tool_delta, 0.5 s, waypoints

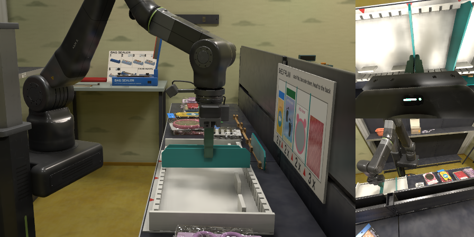R 74 275 882, 1 100 0, 3 0 100, 3. Base. Camera 342, 0 22 98, 100 0 0

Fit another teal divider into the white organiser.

R501500507500501499501 B500500500
